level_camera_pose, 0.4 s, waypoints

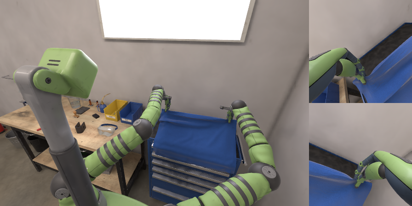R 540 605 854, 11 97 20, 47 -23 85, 0, tips 14 26 147, 26 40 142, 5 42 144. L 95 606 1008, 4 100 7, -49 8 -87, 0, tips 14 -27 147, 22 -43 143, 5 -40 143. Camera 1761, 0 48 88, 100 1 0
R635651463511597520547477585000t500500500i500500500m500500500 L524651502504600507451508413000t500500500i500500500m500500500

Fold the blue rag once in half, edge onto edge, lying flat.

R630625450511598519548478585000t503532497i493488494m501489494 L519626488506599512451514414000t502470497i496516491m500509495
